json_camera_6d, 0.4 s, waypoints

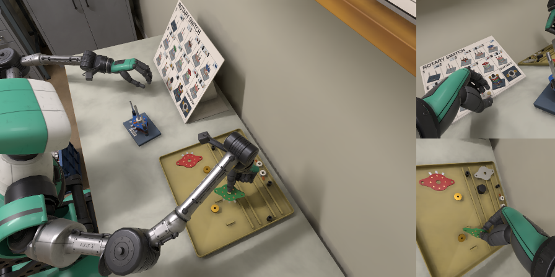R 70 143 771, -20 85 49, 46 -36 81, 0, tips 16 39 125, 17 53 126, 7 45 63, -10 43 56, -21 41 51. L -251 -222 1038, 63 57 53, -78 47 42, 20, tips 15 -30 124, 21 -64 125, 4 -65 125, -12 -65 122, -27 -67 109. Base. Camera 806, 2 -58 -82
{"right": {"position": [0.070, 0.143, 0.771], "rotation": [-0.866, -0.388, 0.315, 0.458, -0.364, 0.811], "gripper": 0.000, "thumb": [0.016, 0.039, 0.125], "index": [0.017, 0.053, 0.126], "middle": [0.007, 0.045, 0.063], "ring": [-0.010, 0.043, 0.056], "little": [-0.021, 0.041, 0.051]}, "left": {"position": [-0.251, -0.222, 1.038], "rotation": [0.008, 0.678, -0.735, -0.779, 0.465, 0.420], "gripper": 0.020, "thumb": [0.015, -0.030, 0.124], "index": [0.021, -0.064, 0.125], "middle": [0.004, -0.065, 0.125], "ring": [-0.012, -0.065, 0.122], "little": [-0.027, -0.067, 0.109]}, "base": [0.000, 0.000, 0.000]}

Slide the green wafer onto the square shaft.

{"right": {"position": [0.077, 0.119, 0.793], "rotation": [-0.734, -0.532, 0.422, 0.623, -0.278, 0.731], "gripper": 0.000, "thumb": [0.018, 0.051, 0.121], "index": [0.019, 0.041, 0.122], "middle": [0.007, 0.045, 0.062], "ring": [-0.010, 0.042, 0.056], "little": [-0.021, 0.041, 0.051]}, "left": {"position": [-0.253, -0.221, 1.038], "rotation": [0.009, 0.677, -0.736, -0.780, 0.465, 0.418], "gripper": 0.020, "thumb": [0.015, -0.030, 0.124], "index": [0.021, -0.064, 0.125], "middle": [0.004, -0.063, 0.124], "ring": [-0.012, -0.065, 0.122], "little": [-0.027, -0.067, 0.109]}, "base": [0.000, 0.000, 0.000]}
